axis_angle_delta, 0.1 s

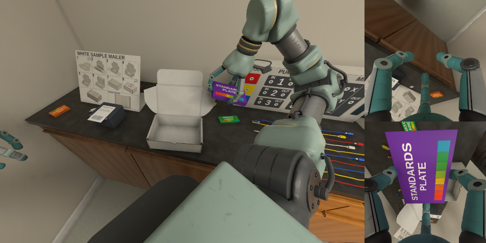R 290 -450 229, 20 3 -98, -14 99 0, 94, tips 0 -62 146, 45 28 146, -41 27 146. L 561 214 148, 6 -18 -98, -18 96 -19, 50, tips 0 33 146, 29 -16 147, -28 -17 146. Base. Head -41 46. Camera 85 -55 486, 52 -46 -72, -66 -75 0

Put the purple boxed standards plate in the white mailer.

right position: -0.9 6.0 -2.4; rotation: 0.09 0.96 0.26 5.8; gripper: 7.9; thumb: 0.0 1.6 0.0; index: -2.0 -1.3 -0.4; middle: 1.7 -0.9 -0.3
left position: 0.0 0.0 0.0; thumb: 0.0 0.0 0.0; index: 0.0 0.0 0.0; middle: 0.0 0.0 0.0
base: 0.0 0.0 0.0
head: 0.1 0.0
